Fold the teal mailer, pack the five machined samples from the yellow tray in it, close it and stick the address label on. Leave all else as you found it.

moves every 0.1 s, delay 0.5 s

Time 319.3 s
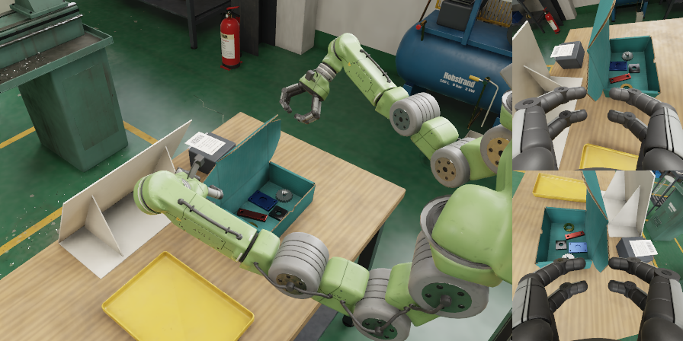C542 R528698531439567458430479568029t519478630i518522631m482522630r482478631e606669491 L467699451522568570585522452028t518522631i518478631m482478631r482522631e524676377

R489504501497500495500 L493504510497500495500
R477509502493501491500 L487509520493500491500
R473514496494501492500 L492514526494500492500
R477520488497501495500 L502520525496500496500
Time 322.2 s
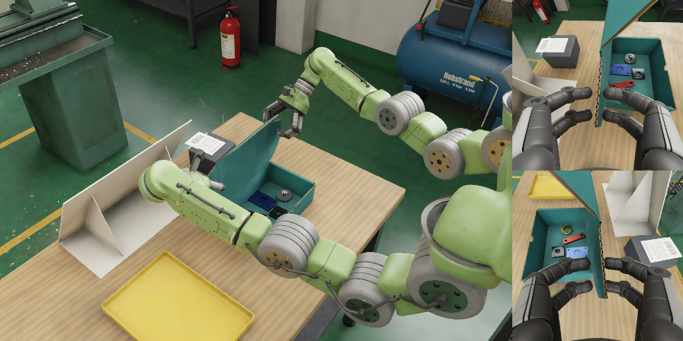C542 R515709525446570453428492569013t519484631i518513631m482513630r482486631e596668491 L468710466529571564586509450011t518514631i518486631m482487631r482514631e519674387

Rt500504500m500501500r500500499 Lt500498497i500504497m500506496r500494496
Rt500504500m500501499r500500499 Lt500494495i500509493m500511492r500488492
Rm500498499r500502499 Lt500490493i500512490m500514489r500483488
Rt500502498i500494497m500492496r500508496 Lt501491495i500512492
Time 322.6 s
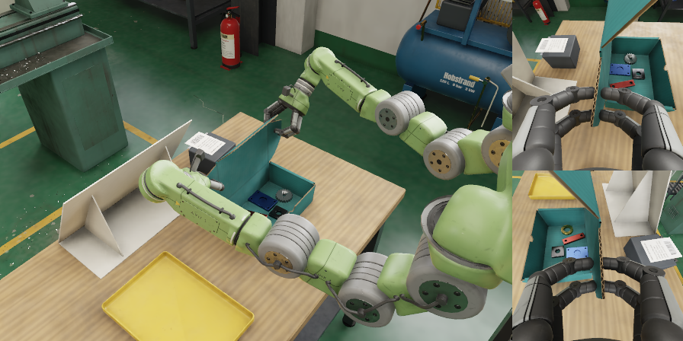C542 R515709525446570453428492569005t519489631i518509631m482509631r482491631e596668492 L468710466529571564586509450002t518510631i518491631m482491631r482509631e519674387

Rt500505495i500488494m500486492r500513493 Lm500513491
Rt500508493i500486491m500483489r500516489
Ri500488493r500516490 Lt500493496i500512492
Rm500484490
